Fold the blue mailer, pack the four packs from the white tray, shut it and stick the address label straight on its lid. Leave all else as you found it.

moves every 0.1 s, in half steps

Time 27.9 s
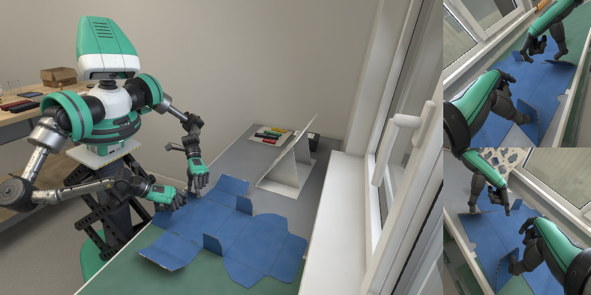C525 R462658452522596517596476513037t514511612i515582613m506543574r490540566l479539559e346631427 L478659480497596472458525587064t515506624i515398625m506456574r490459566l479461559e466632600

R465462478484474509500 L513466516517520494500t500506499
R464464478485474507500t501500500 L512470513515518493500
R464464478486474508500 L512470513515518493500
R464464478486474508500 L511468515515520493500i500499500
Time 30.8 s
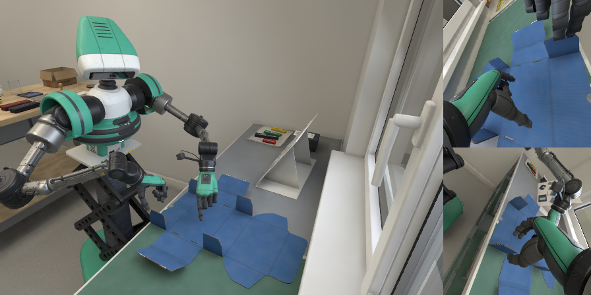C525 R447649445514599493555498584040t515518624i524574626m506574625r490540566l479539559e350621419 L487664458500600505498495600072t515512623i515394624m506456574r490459566l479461559e472621562

R497540503494484498500t500508500m500495500 L500554500e493514502
R497560501498492499500t500503500i500497500m500497500 L499538502
R500558500t500499500m500499500 L500526500
R500534500t500505499i499497499m500496499l500500499 L501530503
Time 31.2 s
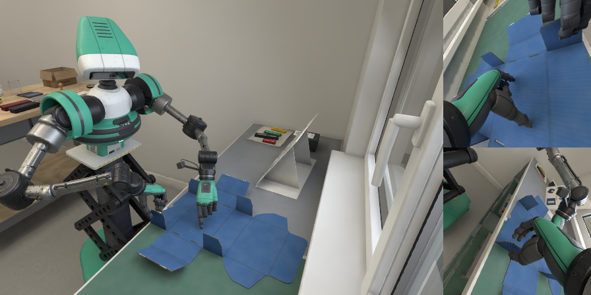C525 R447659446515599492548500588029t515524625i524567626m506568625r490540566l479539559e349624421 L487671458500600503498497600072t515512623i515395624m506456574r490459566l479461559e471623562

R501512498t500501500i500499500m500499500l500499500 L501536503
Rt500501500i500501500 Li501500500
Rr500500501l500500501
Rm500501500 Li502500500
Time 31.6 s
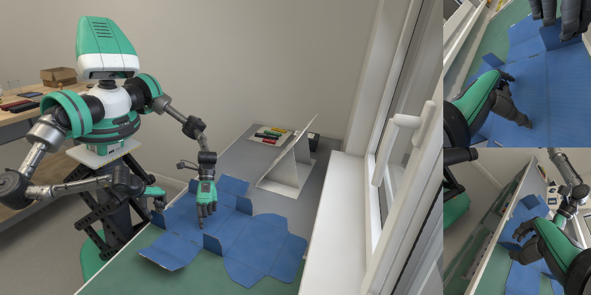C525 R446661446515598492548500588026t515526624i524567625m506567625r490540566l479539560e349624421 L487672458501600500498500600073t515513623i514395624m506456574r490459566l479461559e471624563

hold
hold
Li502500500
R507502494 L501534503510500502500t500498501
R507502492
